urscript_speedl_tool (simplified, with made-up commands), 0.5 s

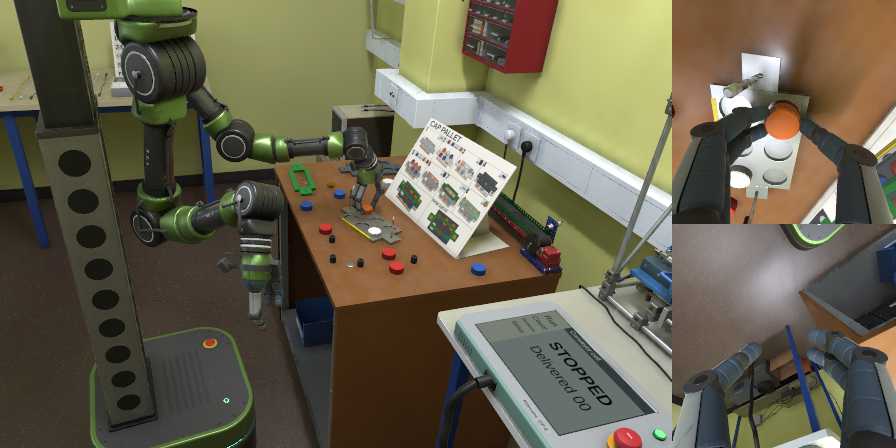R -113 710 850, 14 99 6, 20 -9 98, 50, tips 0 -34 146, 12 33 146, -12 33 146. L 128 792 1476, -2 100 -2, 80 3 60, 31, tips 0 24 145, 12 -24 146, -12 -24 146. Base. Camera 826, 2 50 86, 100 -4 0

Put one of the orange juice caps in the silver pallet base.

right: speedl(in_tool([0.000, 0.000, 0.000, 0.00, 0.00, 0.00]), a=5)
right: rq_move(154)
right: set_thumb([0.000, 0.000, 0.000])
right: set_index([0.000, 0.000, 0.000])
right: set_middle([0.000, 0.000, 0.000])
left: speedl(in_tool([0.003, -0.001, 0.013, 0.02, 0.00, -0.02]), a=5)
left: rq_move(222)
left: set_thumb([0.000, 0.000, 0.000])
left: set_index([0.000, 0.000, 0.000])
left: set_middle([0.000, 0.000, 0.000])
set_base([0.000, 0.000, 0.000])
